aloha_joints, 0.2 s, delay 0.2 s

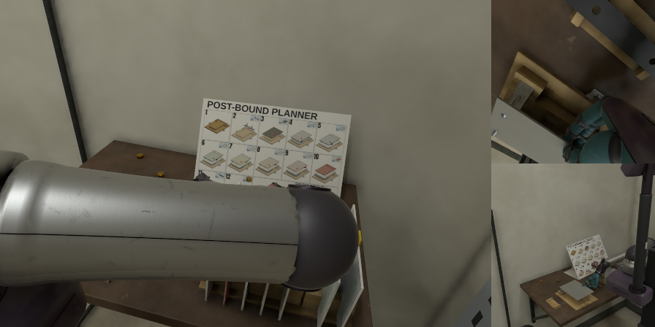R joints 71 100 57 98 136 -43 -91, 450 41 72, 9 99 -5, -4 -5 -100, 0, tips 14 40 123, 22 52 125, 5 52 125, -10 43 56, -22 42 51. Torso joints 880. Base. Camera -56 -287 592, 84 9 -53, 15 -99 7
[1.245, 1.742, 0.991, 1.713, 2.375, -0.746, -1.596, 0.00, 0.014, 0.040, 0.123, 0.022, 0.052, 0.125, 0.005, 0.052, 0.125, -0.010, 0.043, 0.056, -0.022, 0.042, 0.051, 0.880, 0.000, 0.000, 0.000]

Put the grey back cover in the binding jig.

[1.097, 1.556, 0.888, 1.796, 2.278, -0.581, -1.374, 0.00, 0.016, 0.061, 0.114, 0.020, 0.040, 0.120, 0.005, 0.042, 0.119, -0.010, 0.043, 0.056, -0.021, 0.041, 0.051, 0.881, 0.000, 0.000, 0.000]
